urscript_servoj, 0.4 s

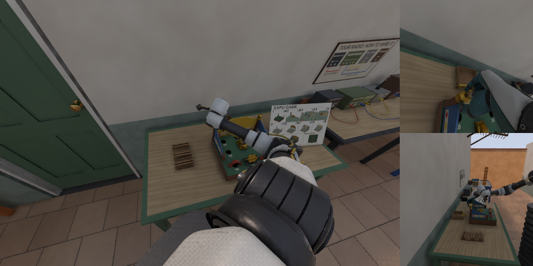R joints -3 57 100 23 -77 69, 410 -577 214, 0 0 -100, 54 -84 0, 17, tips 14 24 125, 15 68 126, 6 45 69, -10 42 62, -22 41 56. Torso joints 428. Base. Head -46 46. Camera 48 -64 772, 48 -50 -72, -72 -70 0
servoj([-0.0545, 1.0032, 1.7430, 0.3978, -1.3483, 1.2002])
rq_move(209)
set_thumb([0.014, 0.024, 0.125])
set_index([0.015, 0.068, 0.126])
set_middle([0.006, 0.045, 0.069])
set_ring([-0.010, 0.042, 0.062])
set_little([-0.022, 0.041, 0.056])
set_torso([0.428])
set_base([0.000, 0.000, 0.0000])
set_head([-0.7997, 0.8006])

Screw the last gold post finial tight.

rq_move(237)
set_thumb([-0.003, 0.032, 0.124])
set_index([0.031, 0.060, 0.125])
set_ring([-0.010, 0.042, 0.063])
set_base([0.000, 0.000, 0.0004])
